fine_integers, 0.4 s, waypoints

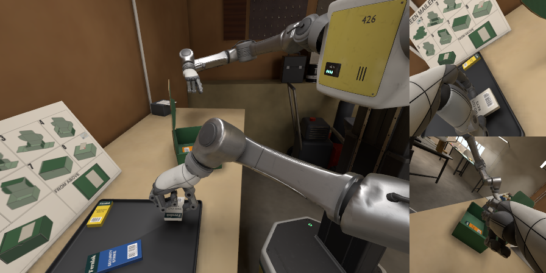R 525 -415 1022, -1 24 -97, 0 97 24, 0, tips 30 105 101, 29 155 105, 5 37 83, -10 34 77. L 664 139 884, 4 -1 -100, -98 17 -4, 23, tips 15 -22 122, 17 -76 123, 7 -48 69, -11 -46 62. Camera 636 527 1263, -14 -89 -43, -98 17 -4
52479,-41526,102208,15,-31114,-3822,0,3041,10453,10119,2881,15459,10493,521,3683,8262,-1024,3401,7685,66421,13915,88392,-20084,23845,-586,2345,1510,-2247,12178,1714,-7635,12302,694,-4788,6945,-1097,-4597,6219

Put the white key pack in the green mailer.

52522,-41577,102142,13,-31118,-3816,22,3014,10464,10128,2877,15438,10501,522,3651,8326,-1043,3364,7732,65226,13102,88750,-20237,23725,-538,811,1506,-2729,12097,1757,-7222,12212,691,-4791,7027,-1096,-4605,6221
